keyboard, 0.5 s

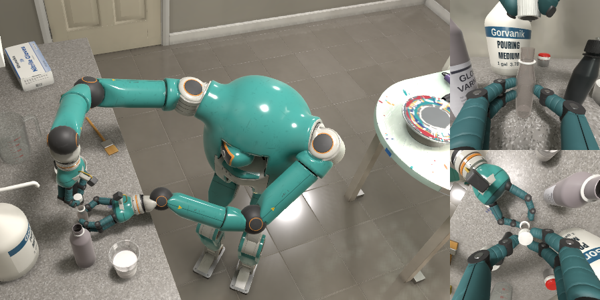R -312 1081 744, 0 100 0, -40 0 -92, 13, tips 0 -17 145, 12 16 147, -12 11 146. L -304 1192 744, -96 15 -25, -25 0 97, 24, tips 0 21 145, 12 -20 146, -12 -20 146. Camera 1246, 8 75 66, 100 -10 0

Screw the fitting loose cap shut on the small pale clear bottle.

R> f15 w1 x13 L> f2 x16 thumb 0 -8 -5 index 0 5 -3 middle 0 5 -3
